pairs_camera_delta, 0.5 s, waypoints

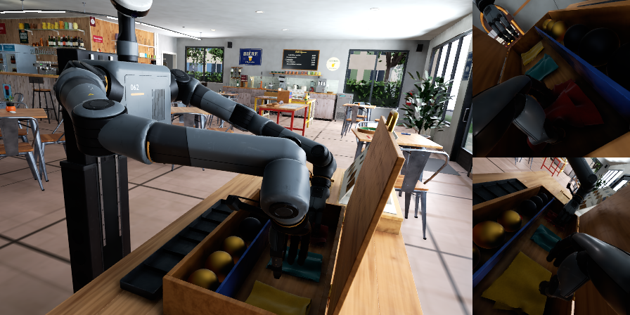R 93 213 605, -6 96 26, 42 -21 88, 40, tips 17 18 123, 26 75 124, 6 75 124, -15 75 121. L 234 227 980, -6 96 26, 39 -22 90, 56, tips 16 -11 124, 27 -83 124, 6 -83 125, -16 -82 121. Base. Camera 495, 6 -96 -26

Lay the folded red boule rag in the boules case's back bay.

R: position x=+0 y=+0 z=-1 rotation rx=+0.0 ry=+0.0 rz=-0.1 grip=-1 thumb thumb_x=+0 thumb_y=+0 thumb_z=+0 index index_x=+0 index_y=+0 index_z=+0 middle middle_x=+0 middle_y=+0 middle_z=+1 ring ring_x=+0 ring_y=+0 ring_z=+0 | L: position x=-1 y=-22 z=-10 rotation rx=+0.0 ry=+0.4 rz=-0.1 grip=-9 thumb thumb_x=+1 thumb_y=-7 thumb_z=+0 index index_x=+0 index_y=+5 index_z=+0 middle middle_x=+0 middle_y=+4 middle_z=+0 ring ring_x=+0 ring_y=+2 ring_z=+0 | base forward=+0 left=+0 turn_left=+0.0
